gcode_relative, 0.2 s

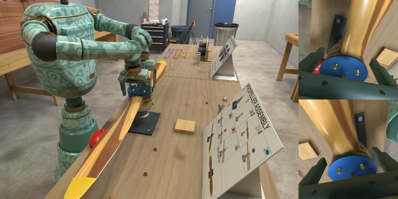R 490 -224 1038, 1 23 -97, -100 1 -1, 106. L 484 -120 1041, 4 -18 -98, 99 13 1, 106. Base. Camera 754 -1037 1433, -22 87 -44, 97 25 0

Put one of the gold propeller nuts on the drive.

T1 G91 G1 X0.2 Y-1.5 Z0.7
T2 G91 G1 X-0.1 Y1.0 Z1.2
